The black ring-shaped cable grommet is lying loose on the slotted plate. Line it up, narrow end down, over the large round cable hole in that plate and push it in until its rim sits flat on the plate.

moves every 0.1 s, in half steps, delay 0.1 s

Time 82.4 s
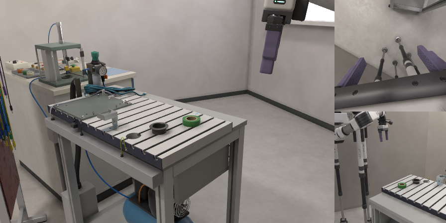C519 R550528390491600505538499593110e580481473

hold
R495502506
R487506518500500503495
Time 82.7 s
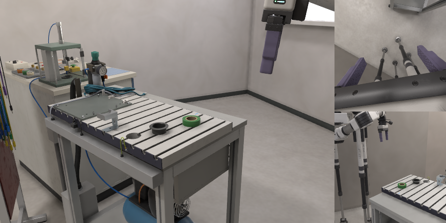C519 R550528390491600505538499593110e580481473

R473514537502498507500
R461520556504498511495
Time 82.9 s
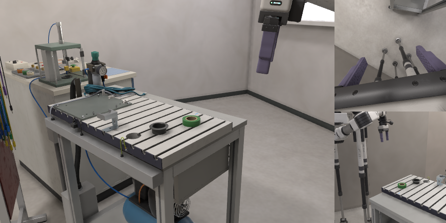C519 R548528392490599505538499593105e580482474

R448526574505498514500
R439532586505498516495
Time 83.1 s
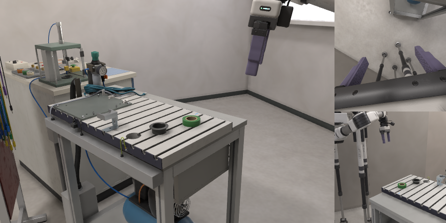C519 R544531398486599507537499593100e583483477

R434536593505498516500
R431536593506498519500e541534545
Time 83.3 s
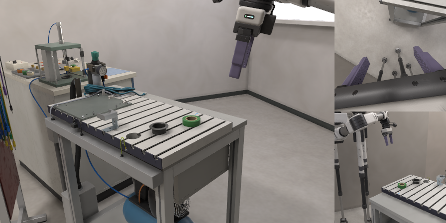C519 R537534407481598508536500593095e587486482

R432538592506498519500e539538541
R434540593507498518495
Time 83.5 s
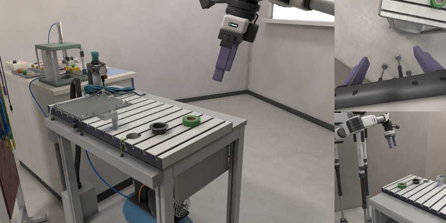C519 R530538416474596510536500593095e591489487

R435542591507498518500
R435544591506498519495
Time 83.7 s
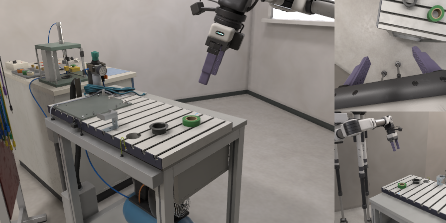C519 R524542426469594511535500594090e595493491

R436546590506498519500
R436550590507496518495
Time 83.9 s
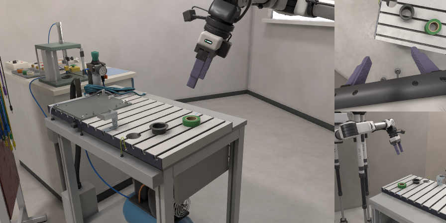C519 R517547435463592513534501594085e598496494

R436552587509496519500
R437556585507498520500
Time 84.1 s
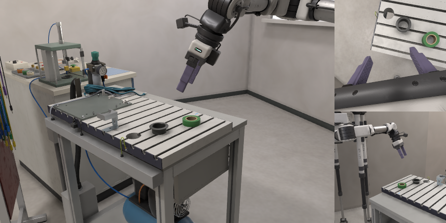C519 R511552444458589514533500595080e601500497

R442558582506498519500
R446560577507498518500
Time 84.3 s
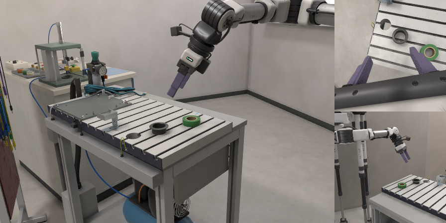C519 R504558452451586516532500595080e604504498

R452556564505498514500
R462548551504500511500
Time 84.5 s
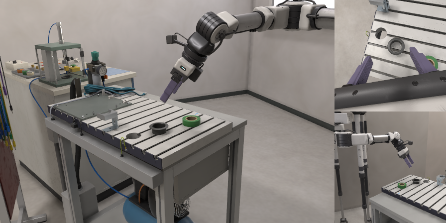C519 R499564460447583518531500595080e605508500

R473538537502500507500
R483528523
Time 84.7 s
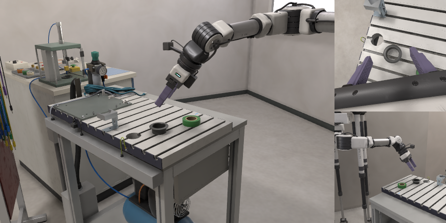C519 R496568464444581519531500595080e606512500

R490514513
hold
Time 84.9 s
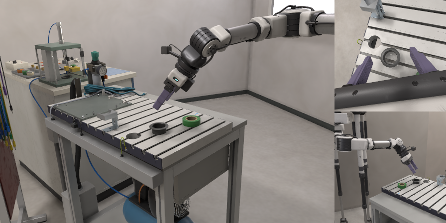C519 R494571466444581518531500595080e606514500

hold
hold
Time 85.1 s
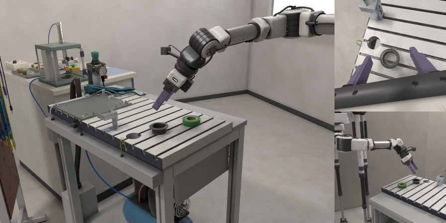C519 R494571467444581518531500595080e606515500

R497508498
R494520495
R488536493
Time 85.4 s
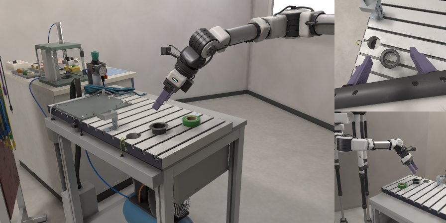C519 R494572467444580519531500595080e606515500

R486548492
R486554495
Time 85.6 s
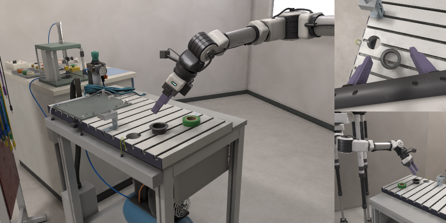C519 R493575466444581518531500595080e604517499

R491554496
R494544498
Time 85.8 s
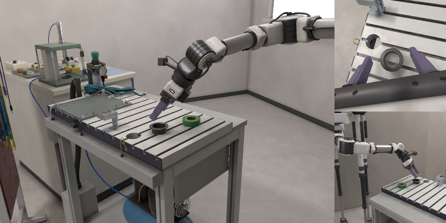C519 R491580465444581518531500595080e603520498

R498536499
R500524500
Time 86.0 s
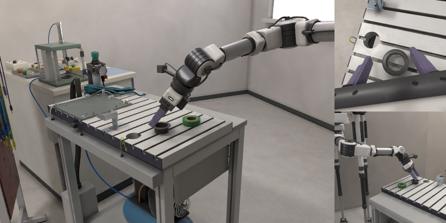C519 R491585465444581518531500595080e602523498

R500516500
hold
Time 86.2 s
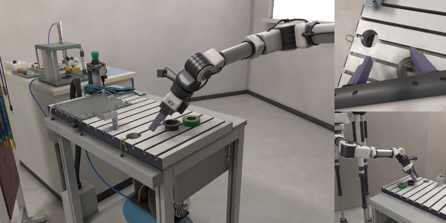C519 R491588465444581518531500595080e602525497

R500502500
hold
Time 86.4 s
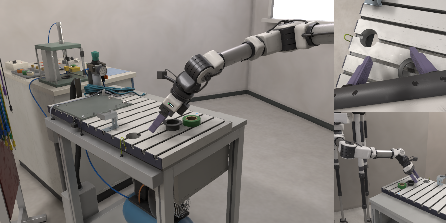C519 R490589465444581518531500595080e602525497

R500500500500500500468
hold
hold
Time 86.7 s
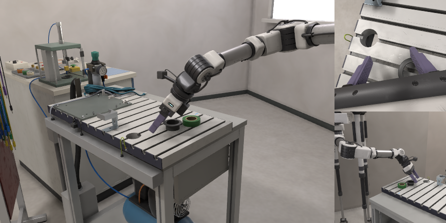C519 R491589465444581518531500595080e602525497

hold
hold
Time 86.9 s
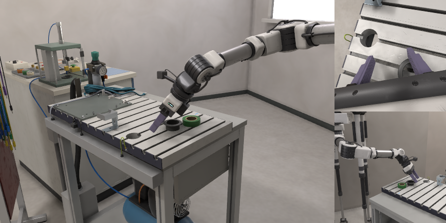C519 R490589465444581518531500595062e602525497

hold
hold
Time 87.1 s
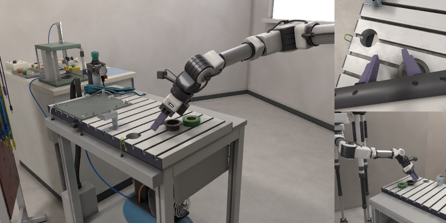C519 R490589465444581518531500595048e602525497

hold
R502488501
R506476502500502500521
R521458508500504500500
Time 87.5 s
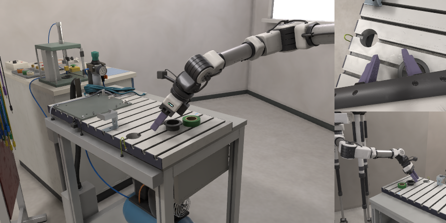C519 R491588465444581518531500595048e602525497

R539452514500504500532
R553462522500506500500
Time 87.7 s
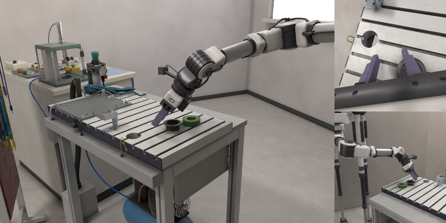C519 R492584465444580519532500595049e603523498

R556480522e551480522
R544494518500504500500
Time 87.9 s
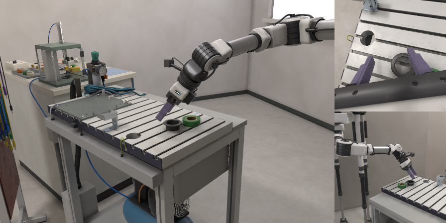C519 R497580468444580520534500594078e608520501

R529498511
R514500505
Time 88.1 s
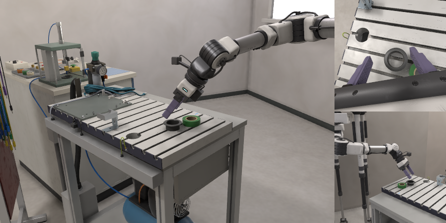C519 R502579470444580521535500594080e613519503

hold
hold
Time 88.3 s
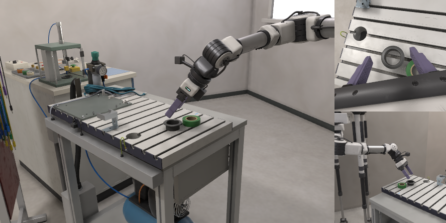C519 R504579470444580521535500594080e614519503

hold
R496508502
R493516502
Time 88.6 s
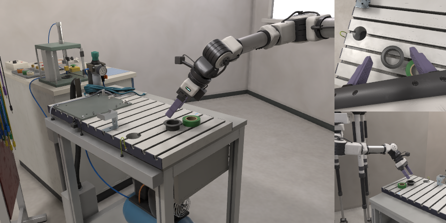C519 R504579470444580521535500594080e614519503

R490528503
R489536504
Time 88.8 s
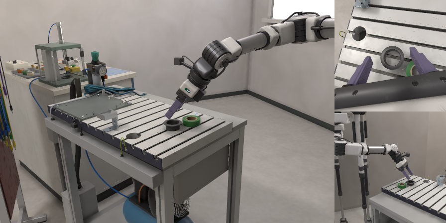C519 R503580470444580521535500594080e614520503

R493536502
R496530502
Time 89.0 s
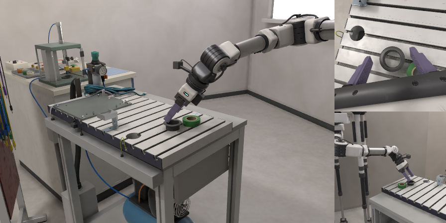C519 R502584471444580521535500594080e613522503

R497520500
R500514500
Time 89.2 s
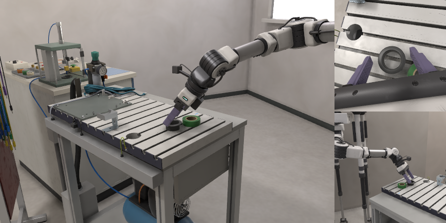C519 R502587471444580521535500594080e613524502

R500506500
hold
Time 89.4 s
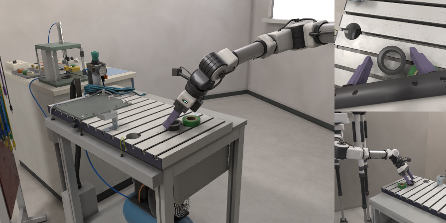C519 R502589471444580521535500594080e613525502

hold
R500500500500500500468
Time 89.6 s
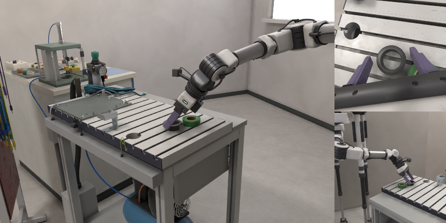C519 R502589471444580521535500594080e613525502

hold
hold
hold
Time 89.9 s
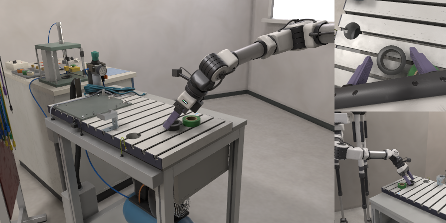C519 R502589471444580521535500594075e613525502

hold
hold
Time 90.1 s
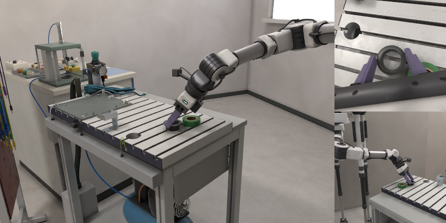C519 R502589471444580521535500594059e613525502

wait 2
R498490499
R494478495
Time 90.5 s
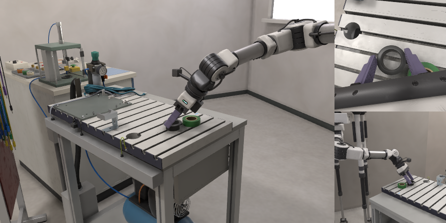C519 R502589471444580521535500594059e613525502

R477462488500498500500
R457458478
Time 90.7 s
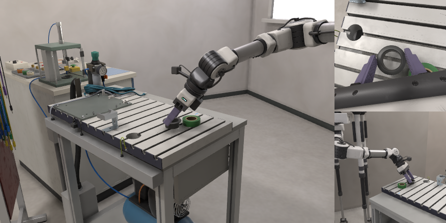C519 R501586471444580521535500594059e612524502

R431464469500498500500
R415478460500498500500e421486462
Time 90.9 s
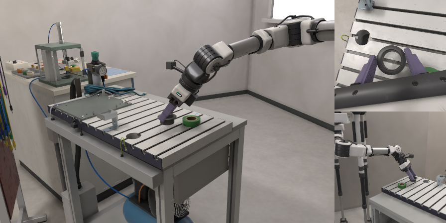C519 R496582468444580521534500594059e608522501

R412494457500496500500
R421506462
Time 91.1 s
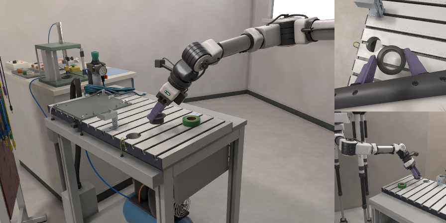C519 R487580464444581520534500594059e600521497

R437516471
R451516479
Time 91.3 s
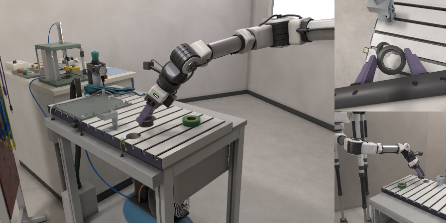C519 R479581460444581520533500595059e593521492

R467516483
R480512490
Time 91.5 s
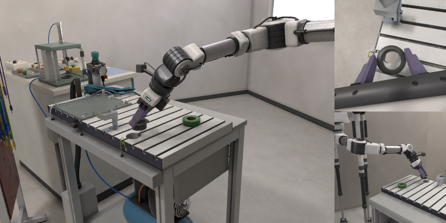C519 R475583458444581520533500595059e588522489

R491506496
hold
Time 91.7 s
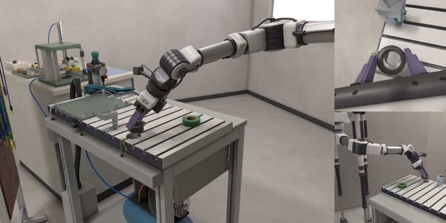C519 R473584457444581520533500594059e586523487

hold
hold
R500502503498498499500
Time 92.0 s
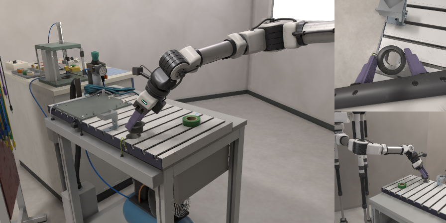C519 R473584457444581520533500595059e586523487

R498504506498498496500
R497506508498500493500
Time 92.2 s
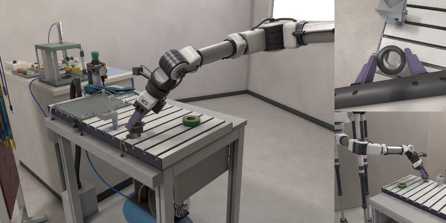C519 R473584457444581519532500595059e586523487

R494508505498500493500
R493510502498500493500
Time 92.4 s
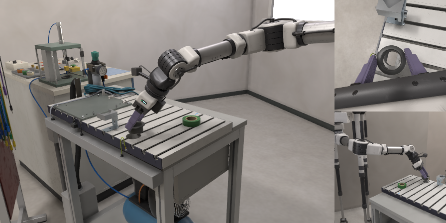C519 R473585458446582518532500595059e585523486

R493510502498500493500
R494510501498500493500
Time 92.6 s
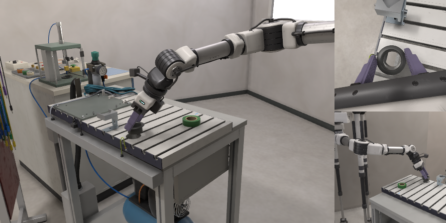C519 R472586459448584518532500595059e584523485

R496510502498500493500
R496510502
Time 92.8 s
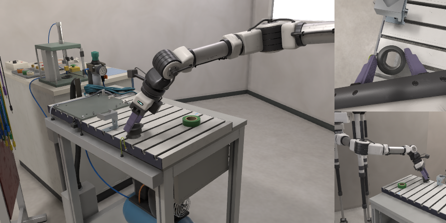C519 R471587459450585517532500595059e583523484

R496510502
R497510500
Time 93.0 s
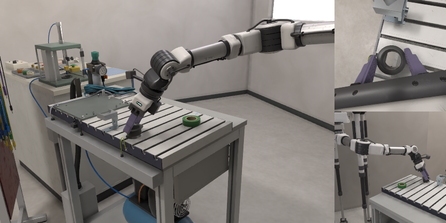C519 R471588459452586516532500595059e582524483

R496508502
R496506502
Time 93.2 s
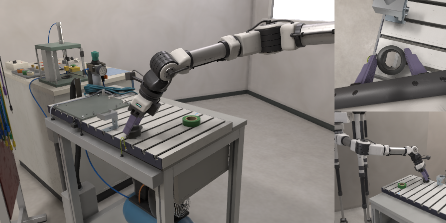C519 R471589459452586516532500595059e582524483

R497506500500500503500
R501508498502500507500
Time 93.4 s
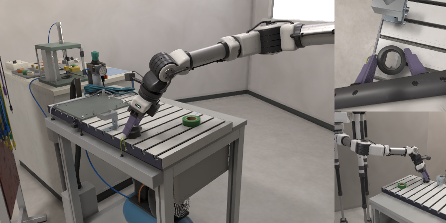C519 R470590459452586517532500595059e582525483

R503510500504500511500
R503510500504500511500
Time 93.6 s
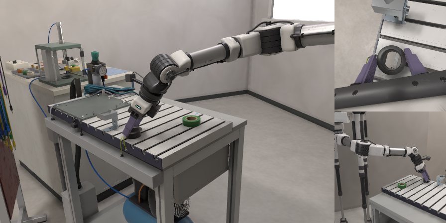C519 R470590459450585517532500595059e582525483

R503510500503500510500
R502508501502500507500
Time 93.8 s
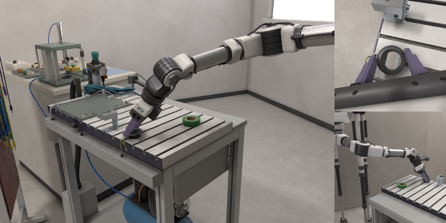C519 R470591459447583518532500595059e584526484

R500506500
R500504500500500503514
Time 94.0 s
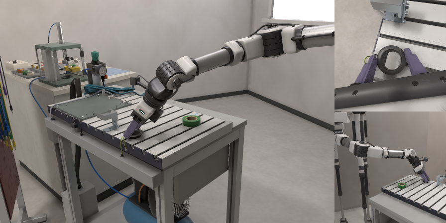C519 R471592459444581519532500595059e584527485

R500504500500500500510
hold
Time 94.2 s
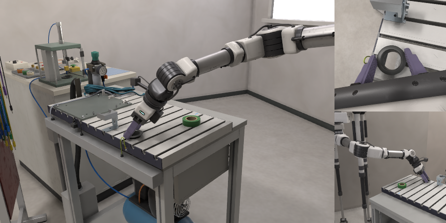C519 R471593459444580519532500595059e585528485

R500500500500500500500
hold
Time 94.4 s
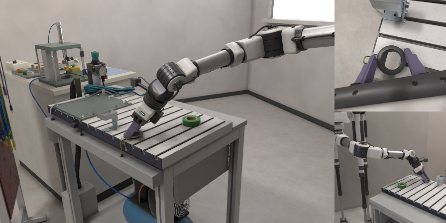C519 R471593459444581519532500595059e585528485

hold
hold
